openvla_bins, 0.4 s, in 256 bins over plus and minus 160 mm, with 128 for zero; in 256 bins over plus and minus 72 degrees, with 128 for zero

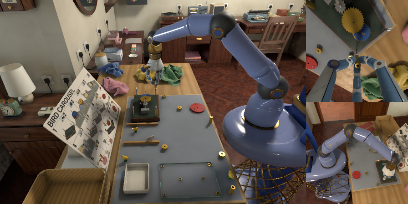R 14 -111 1046, 2 79 61, -31 -58 76, 8, tips 0 -11 146, 11 7 147, -11 7 147. Base. Camera 648, -3 -81 -58

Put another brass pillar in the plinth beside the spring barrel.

128 131 130 128 128 128 0 128 128 128 128 128 128 128 128 128 128 128 128
